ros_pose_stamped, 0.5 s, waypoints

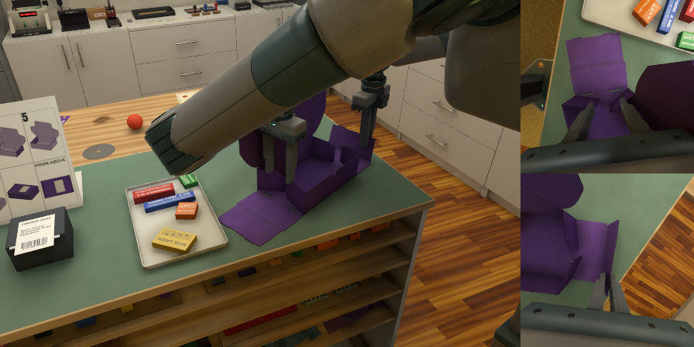R 557 -212 61, 0 0 -100, 23 -97 0, 11. L 540 119 82, 2 0 -100, 97 24 2, 60. Base. Camera -184 626 662, 71 -44 -55, -54 -84 -3
right_pose: {position: {x: 0.5574, y: -0.2123, z: 0.0609}, orientation: {x: -0.993, y: -0.115, z: 0.002, w: 0.000}}
right_gripper: {position: 0.0107}
left_pose: {position: {x: 0.5396, y: 0.1194, z: 0.0820}, orientation: {x: 0.618, y: 0.786, z: 0.005, w: 0.006}}
left_gripper: {position: 0.0602}
base: {forward: 0.0000, left: 0.0000, turn_left: 0.000}

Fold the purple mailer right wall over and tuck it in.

right_pose: {position: {x: 0.5553, y: -0.1983, z: 0.0582}, orientation: {x: -0.993, y: -0.115, z: 0.002, w: 0.001}}
right_gripper: {position: 0.0000}
left_pose: {position: {x: 0.5352, y: 0.1194, z: 0.0698}, orientation: {x: 0.621, y: 0.784, z: -0.004, w: -0.004}}
left_gripper: {position: 0.0604}
base: {forward: 0.0000, left: -0.0001, turn_left: 0.000}
